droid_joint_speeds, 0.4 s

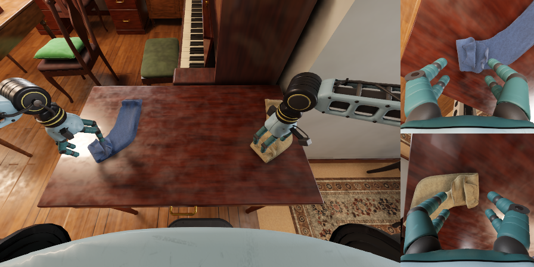R joints 99 62 -114 121 84 -75 -60, 401 -236 212, 1 -3 -100, -50 87 -3, 70, tips 19 -43 131, 19 43 131, -19 44 131, -19 -43 131. L joints 89 87 -102 116 -95 76 -23, 391 383 212, 2 -3 -100, 62 -79 3, 70, tips 18 44 131, 19 -43 131, -19 -43 131, -19 43 131. Torso joints 688. Base. Head 0 58. Camera 122 0 702, 53 0 -85, 0 -100 0

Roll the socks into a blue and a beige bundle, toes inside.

[0.04, -0.52, -0.16, 0.22, -0.49, -0.41, 0.81, 0.37, 0.000, 0.000, 0.000, 0.000, 0.000, 0.000, 0.000, 0.000, 0.000, 0.000, 0.000, 0.000, -0.04, 0.52, -0.08, 0.00, 0.50, -0.61, -0.76, 0.36, 0.000, 0.000, 0.000, 0.000, 0.000, 0.000, 0.000, 0.000, 0.000, 0.000, 0.000, 0.000, 0.002, 0.000, 0.000, 0.000, 0.00, 0.00]
